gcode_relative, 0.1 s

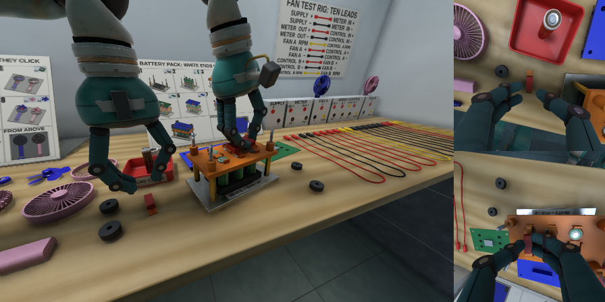R 479 -79 97, 12 -22 -97, -47 84 -25, 8, tips 0 -15 145, 12 10 146, -12 10 146. L 413 106 59, 0 0 -100, 47 -88 0, 21, tips 0 20 145, 12 -19 147, -12 -18 147. Head -6 25. Camera 195 -10 202, 90 -9 -42, -10 -99 0

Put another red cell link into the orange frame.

T1 G91 G1 X0.1 Y0.9 Z-0.1 A0.9 B0.6 C0.0 S0.0
T2 G91 G1 X-0.2 Y-0.4 Z0.0 A0.0 B0.0 C0.0 S21.3
